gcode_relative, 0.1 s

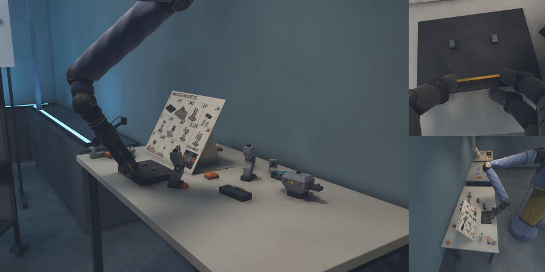R 684 -329 52, 34 -39 -86, -83 -56 -7, 48, tips 0 -37 177, 15 39 178, -15 28 177. Base. Camera -554 -810 437, 96 16 -21, 17 -99 0

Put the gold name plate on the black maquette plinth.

G91 G1 X0.0 Y-0.3 Z-2.4 A0.0 B0.0 C0.0 S33.0
